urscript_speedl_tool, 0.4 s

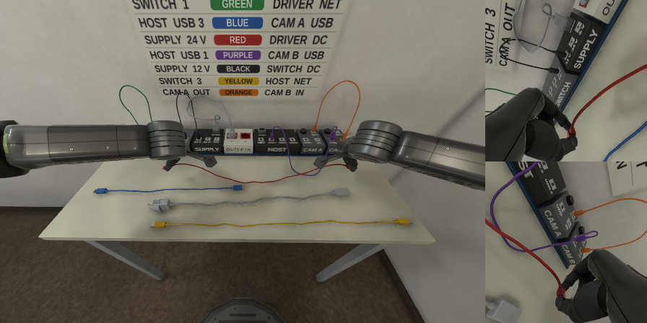R 345 374 359, 51 86 0, 0 0 100, 1, tips 14 36 124, 16 59 125, 7 45 65, -10 42 58, -22 41 52. L -236 375 365, -51 86 1, -1 0 -100, 1, tips 15 -34 124, 16 -57 126, 7 -44 65, -10 -42 58, -22 -41 52. Base. Head 0 35. Camera 465, 0 70 71, 100 0 0

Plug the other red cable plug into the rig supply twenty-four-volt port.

speedl(in_tool([0.001, -0.001, -0.120, 0.00, 0.71, 0.00]), a=5) # right
rq_move(255) # right
set_thumb([0.000, 0.000, 0.000]) # right
set_index([0.000, 0.000, 0.000]) # right
set_middle([0.000, 0.000, 0.000]) # right
set_ring([0.000, 0.000, 0.000]) # right
set_little([0.000, 0.000, 0.000]) # right
speedl(in_tool([0.005, 0.003, -0.126, -0.01, 0.71, 0.01]), a=5) # left
rq_move(254) # left
set_thumb([0.000, 0.000, 0.000]) # left
set_index([0.000, 0.000, 0.000]) # left
set_middle([0.000, 0.000, 0.000]) # left
set_ring([0.000, 0.000, 0.000]) # left
set_little([0.000, 0.000, 0.000]) # left
set_base([0.000, 0.000, 0.000])
set_head([0.00, 0.00])
